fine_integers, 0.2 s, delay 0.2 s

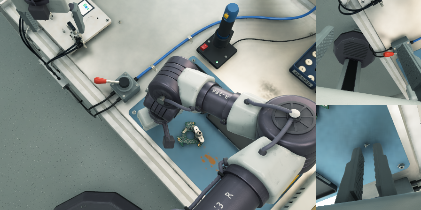R 444 -259 6, 7 7 -99, -49 87 2, 16. L 620 -10 198, 0 0 -100, 0 -100 0, 104. Camera 209 -266 862, 31 1 -95, 3 -100 0
44358,-25891,611,-7786,29489,760,1640,61957,-1005,19769,-31398,12,34,10400

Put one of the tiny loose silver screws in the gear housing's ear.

44396,-25910,1623,-2427,31545,4164,1652,61937,-988,19777,-31393,13,24,10400
